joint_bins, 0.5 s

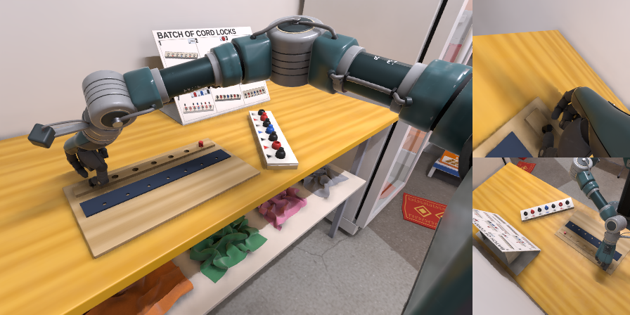R joints 97 4 -107 72 -112 57 -114, 647 144 23, 0 0 -100, 97 23 0, 12, tips 18 28 107, 17 66 108, 6 43 74, -10 40 66, -22 39 59. Torso joints 531. Base. Camera 138 249 367, 57 -62 -53, -71 -70 4

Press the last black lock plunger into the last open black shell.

127 128 127 128 127 127 129 12 128 132 128 129 124 128 128 128 128 128 128 128 128 128 128 128 128 128 128
